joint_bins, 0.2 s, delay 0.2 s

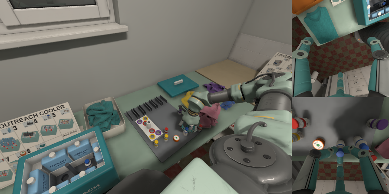R joints 63 88 -104 103 -118 59 -49, 289 -534 69, 0 0 -100, -59 -81 0, 15, tips 0 -16 146, 14 7 146, -14 7 146. L joints -14 133 16 85 -85 111 -119, 412 464 542, 0 0 -100, 0 -100 0, 142, tips 0 82 147, 71 -41 147, -71 -41 147. Torso joints 488. Base. Head -38 41. Camera 90 -53 732, 59 -46 -66, -62 -79 0

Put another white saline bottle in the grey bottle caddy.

134 132 136 141 121 147 138 0 128 128 128 128 128 128 128 128 128 128 128 128 128 128 128 128 255 128 128 128 128 128 128 128 128 128 128 128 128 128 128 128
